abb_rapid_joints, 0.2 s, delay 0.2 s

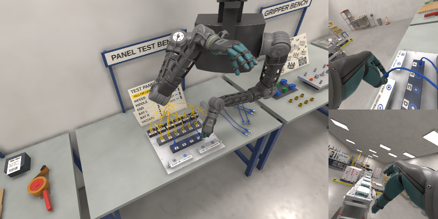R joints 59 12 -35 133 27 -82 47, 439 58 738, 47 60 -65, 63 28 72, 96, tips 15 -12 123, 21 106 124, 4 106 125, -13 107 122. L joints -15 9 -55 114 -29 -66 60, 279 -77 153, -1 -23 -97, -100 5 0, 1, tips 14 -36 124, 19 -58 125, 7 -45 63, -10 -44 55. Torso joints 567. Base. Camera 1067 -33 1109, -70 -24 -68, -25 97 -9
T_ROB_R: MoveAbsJ [58.9,11.9,-34.7,133.3,27.4,-81.8,47.1], vmax, fine, tool0;
T_ROB_R: g_MoveTo 96.0;
T_ROB_R: Set_thumb [15.0,-12.0,123.1];
T_ROB_R: Set_index [21.1,105.7,124.2];
T_ROB_R: Set_middle [4.0,106.2,125.3];
T_ROB_R: Set_ring [-12.5,106.7,121.6];
T_ROB_L: MoveAbsJ [-14.5,9.4,-55.0,113.8,-29.5,-66.0,59.5], vmax, fine, tool0;
T_ROB_L: g_MoveTo 0.8;
T_ROB_L: Set_thumb [13.7,-35.9,123.6];
T_ROB_L: Set_index [19.3,-58.4,125.0];
T_ROB_L: Set_middle [6.7,-44.9,62.9];
T_ROB_L: Set_ring [-9.9,-43.6,55.2];
Set_torso [566.9];
Set_base [0.0,0.0,0.0];

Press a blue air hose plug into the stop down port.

T_ROB_L: MoveAbsJ [-6.6,7.2,-51.2,103.1,-13.1,-48.1,61.7], vmax, fine, tool0;
T_ROB_L: g_MoveTo 0.5;
T_ROB_L: Set_thumb [19.8,-61.6,112.7];
T_ROB_L: Set_index [20.6,-34.2,113.6];
T_ROB_L: Set_middle [6.7,-44.8,63.0];
T_ROB_L: Set_ring [-9.9,-43.7,55.2];
Set_base [0.1,0.0,0.0];
